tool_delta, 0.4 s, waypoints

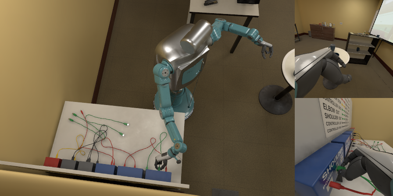R 12 1606 134, -17 73 -66, -98 -6 18, 2, tips 14 36 123, 16 60 125, 6 45 62. L 880 1549 971, 17 64 -75, -97 0 -23, 17, tips 15 -25 124, 15 -69 125, 6 -43 74. Base. Camera 1781, -4 92 38, 100 4 0

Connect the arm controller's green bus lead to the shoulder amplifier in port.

R506498505500501500498t504530485i506468484m500500500 L501500501500500500501t500500500i500500500m499500500 B500500500
